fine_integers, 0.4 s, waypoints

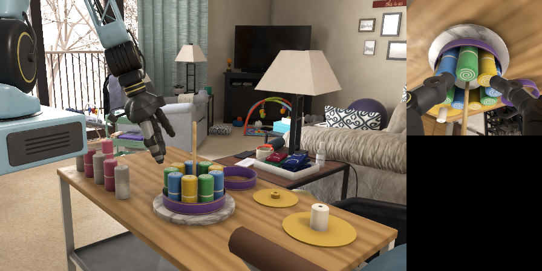R 494 13 167, 22 -26 -94, 77 63 0, 50, tips 0 -41 176, 30 123 158, 0 33 178, -30 125 157. Camera -226 -736 473, 75 61 -24, 64 -77 1
49405,1346,16709,12056,25454,-2088,5012,0,-4055,17599,3034,12296,15798,0,3287,17778,-3034,12525,15651

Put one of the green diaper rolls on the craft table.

48478,236,16046,12054,25453,-2139,4778,0,-3722,17602,3034,12457,15698,0,3477,17783,-3034,12507,15660
